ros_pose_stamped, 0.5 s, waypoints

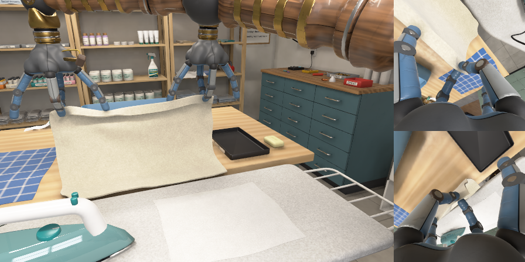R 732 332 228, 8 3 -100, -100 0 -8, 2, tips 0 -12 177, 115 0 177, -1 9 175, -116 0 177. L 733 759 227, 4 1 -100, -100 0 -4, 1, tips 0 11 177, 116 0 177, -3 -9 175, -116 0 177. Camera -67 622 424, 89 -29 -35, -32 -95 -2
right_pose: {position: {x: 0.7324, y: 0.3316, z: 0.2282}, orientation: {x: -0.706, y: 0.707, z: -0.020, w: 0.039}}
right_gripper: {position: 0.0018}
right_thumb: {thumb_x: 0.0000, thumb_y: -0.0125, thumb_z: 0.1775}
right_index: {index_x: 0.1154, index_y: -0.0001, index_z: 0.1771}
right_middle: {middle_x: -0.0013, middle_y: 0.0089, middle_z: 0.1748}
right_ring: {ring_x: -0.1157, ring_y: 0.0000, ring_z: 0.1771}
left_pose: {position: {x: 0.7328, y: 0.7587, z: 0.2269}, orientation: {x: -0.706, y: 0.708, z: -0.011, w: 0.018}}
left_gripper: {position: 0.0005}
left_thumb: {thumb_x: 0.0000, thumb_y: 0.0106, thumb_z: 0.1766}
left_index: {index_x: 0.1162, index_y: 0.0000, index_z: 0.1765}
left_middle: {middle_x: -0.0029, middle_y: -0.0095, middle_z: 0.1754}
left_ring: {ring_x: -0.1158, ring_y: -0.0001, ring_z: 0.1771}

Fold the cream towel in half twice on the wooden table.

right_pose: {position: {x: 0.8181, y: 0.3323, z: 0.1578}, orientation: {x: -0.697, y: 0.697, z: -0.083, w: 0.145}}
right_gripper: {position: 0.0000}
right_thumb: {thumb_x: 0.0000, thumb_y: 0.0064, thumb_z: 0.1651}
right_index: {index_x: 0.1155, index_y: -0.0001, index_z: 0.1770}
right_middle: {middle_x: -0.0003, middle_y: -0.0144, middle_z: 0.1588}
right_ring: {ring_x: -0.1154, ring_y: 0.0003, ring_z: 0.1772}
left_pose: {position: {x: 0.8191, y: 0.7597, z: 0.1571}, orientation: {x: -0.703, y: 0.704, z: -0.052, w: 0.087}}
left_gripper: {position: 0.0000}
left_thumb: {thumb_x: 0.0000, thumb_y: -0.0069, thumb_z: 0.1649}
left_index: {index_x: 0.1160, index_y: -0.0001, index_z: 0.1768}
left_middle: {middle_x: 0.0002, middle_y: 0.0144, middle_z: 0.1584}
left_ring: {ring_x: -0.1157, ring_y: -0.0002, ring_z: 0.1771}
